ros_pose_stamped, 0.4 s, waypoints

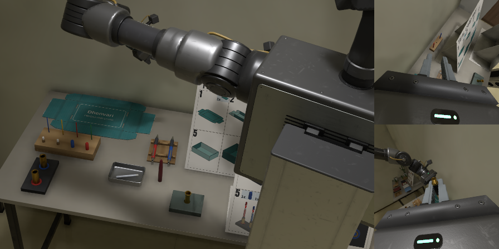R 369 375 1175, 31 95 0, 95 -31 -1, 10. L 429 577 1040, 48 -60 -65, -78 -62 0, 24. Base. Camera -815 -9 1950, 71 28 -65, 43 -90 9
right_pose: {position: {x: 0.3690, y: 0.3746, z: 1.1753}, orientation: {x: -0.575, y: -0.412, z: -0.571, w: 0.416}}
right_gripper: {position: 0.0099}
left_pose: {position: {x: 0.4288, y: 0.5766, z: 1.0398}, orientation: {x: 0.817, y: -0.395, z: 0.380, w: 0.181}}
left_gripper: {position: 0.0241}
base: {forward: 0.0000, left: 0.0000, turn_left: 0.000}

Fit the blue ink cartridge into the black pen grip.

right_pose: {position: {x: 0.3674, y: 0.3611, z: 1.1777}, orientation: {x: -0.576, y: -0.411, z: -0.570, w: 0.417}}
right_gripper: {position: 0.0064}
left_pose: {position: {x: 0.4371, y: 0.5783, z: 1.0179}, orientation: {x: 0.832, y: -0.412, z: 0.335, w: 0.160}}
left_gripper: {position: 0.0291}
base: {forward: 0.0000, left: 0.0000, turn_left: -0.001}
